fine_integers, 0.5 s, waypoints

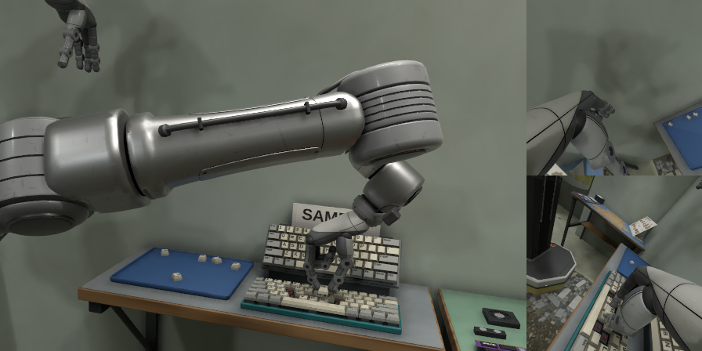R 463 -586 61, 0 1 -100, 19 98 1, 4, tips 16 36 134, 17 65 135, 7 47 76, -11 44 68. L 584 -68 441, 0 0 -100, -100 0 0, 104, tips 9 10 133, 25 -112 135, 6 -113 135, -11 -113 131. Base. Camera -398 -496 407, 98 4 -17, 5 -100 6
46279,-58647,6128,3012,31270,183,363,1619,3600,13379,1684,6482,13499,710,4684,7636,-1094,4357,6765,58370,-6778,44135,-22213,22213,37,10370,877,992,13309,2492,-11246,13485,649,-11257,13531,-1139,-11316,13132,0,0,0

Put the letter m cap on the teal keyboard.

45742,-60688,5001,3573,31258,9,52,1574,3760,13342,1642,6357,13471,693,4742,7666,-1096,4355,6821,58366,-6762,44141,-22218,22216,56,10370,877,992,13309,2492,-11246,13485,649,-11257,13531,-1139,-11316,13132,-7,4,-1
